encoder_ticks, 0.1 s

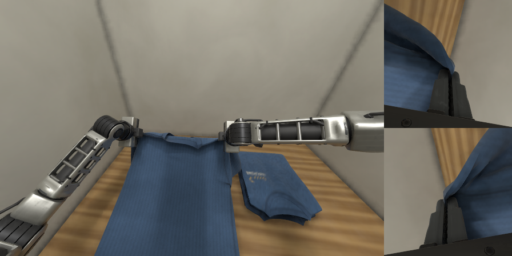R joints 98 30 -113 99 40 -61 1, 599 -109 256, 76 0 -65, -65 0 -76, 2. L joints 35 35 -22 103 25 -75 -64, 599 273 259, 76 0 -64, 64 0 76, 2. Torso joints 483. Base. Head 4 32. Camera 131 6 598, 85 6 -53, 7 -100 0
3163,2385,766,3176,2505,1359,2064,2,2445,2443,1798,3217,2333,1195,1321,2,483,0,0,2048,2093,2412

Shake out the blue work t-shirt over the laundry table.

3165,2386,766,3181,2504,1356,2065,1,2443,2444,1799,3222,2332,1193,1323,1,483,9,0,2048,2093,2411
